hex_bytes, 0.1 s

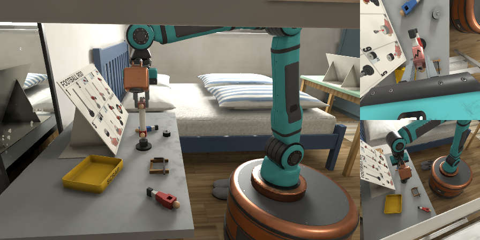R -130 242 764, 0 100 0, 100 0 8, 25. Camera 414, 1 37 93, 100 -2 0

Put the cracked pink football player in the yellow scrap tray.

7FA7FB776800800800FFD
